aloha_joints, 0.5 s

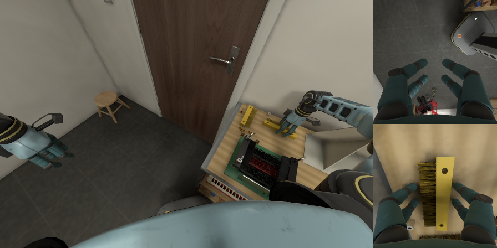R joints 70 79 -98 61 -79 64 28, 393 -624 30, 0 0 -100, -66 75 0, 69, tips 18 -42 132, 19 42 131, -19 43 131, -19 -43 131. L joints 64 92 -55 129 96 -97 79, 347 347 233, 0 0 -100, -76 -65 0, 27, tips 19 21 131, 19 -22 131, -19 -21 131, -19 21 131. Torso joints 681. Base. Head -11 54. Camera 124 -15 612, 57 -12 -81, -20 -98 0
[1.120, 1.600, -0.968, 2.256, 1.675, -1.685, 1.376, 0.24, 0.019, 0.021, 0.131, 0.019, -0.022, 0.131, -0.019, -0.021, 0.131, -0.019, 0.021, 0.131, 1.227, 1.380, -1.716, 1.058, -1.382, 1.120, 0.491, 0.61, 0.018, -0.042, 0.132, 0.019, 0.042, 0.131, -0.019, 0.043, 0.131, -0.019, -0.043, 0.131, 0.681, 0.000, 0.000, 0.000, -0.200, 0.949]

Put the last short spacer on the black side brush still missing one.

[1.120, 1.600, -0.968, 2.256, 1.675, -1.685, 1.376, 0.24, 0.019, 0.021, 0.131, 0.019, -0.022, 0.131, -0.019, -0.020, 0.131, -0.019, 0.021, 0.131, 1.227, 1.382, -1.716, 1.063, -1.384, 1.119, 0.495, 0.41, 0.018, -0.031, 0.132, 0.019, 0.030, 0.131, -0.019, 0.031, 0.131, -0.019, -0.031, 0.131, 0.681, 0.000, 0.000, 0.000, -0.199, 0.949]
